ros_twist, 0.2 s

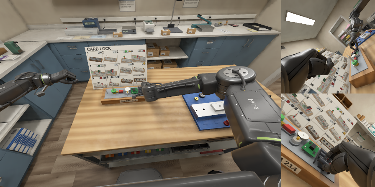R 572 -62 72, 27 2 -96, 96 0 27, 10, tips 12 29 105, 20 52 105, 5 52 105, -8 36 47, -18 35 43. L 597 321 170, 29 -62 -73, -24 69 -68, 0, tips 29 -54 85, 17 -35 54, 4 -34 54, -8 -32 49, -19 -32 46. Base. Head -5 48. Camera 133 -5 548, 66 -6 -75, -9 -100 0

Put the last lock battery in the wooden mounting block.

right_twist: {linear: {x: -0.004, y: 0.001, z: -0.008}, angular: {x: 0.00, y: 0.00, z: 0.00}}
right_gripper: {position: 0.000}
right_thumb: {thumb_x: 0.000, thumb_y: 0.000, thumb_z: 0.000}
right_index: {index_x: 0.000, index_y: 0.000, index_z: 0.000}
right_middle: {middle_x: 0.000, middle_y: 0.000, middle_z: 0.000}
right_ring: {ring_x: 0.000, ring_y: 0.000, ring_z: 0.000}
right_little: {little_x: 0.000, little_y: 0.000, little_z: 0.000}
left_twist: {linear: {x: 0.000, y: 0.000, z: 0.000}, angular: {x: 0.00, y: 0.00, z: 0.00}}
left_gripper: {position: 0.000}
left_thumb: {thumb_x: 0.000, thumb_y: 0.000, thumb_z: 0.000}
left_index: {index_x: 0.000, index_y: 0.000, index_z: 0.000}
left_middle: {middle_x: 0.000, middle_y: 0.000, middle_z: 0.000}
left_ring: {ring_x: 0.000, ring_y: 0.000, ring_z: 0.000}
left_little: {little_x: 0.000, little_y: 0.000, little_z: 0.000}
cmd_vel: {linear: {x: 0.000, y: 0.000}, angular: {z: 0.00}}
head: {pan: 0.00, tilt: 0.00}
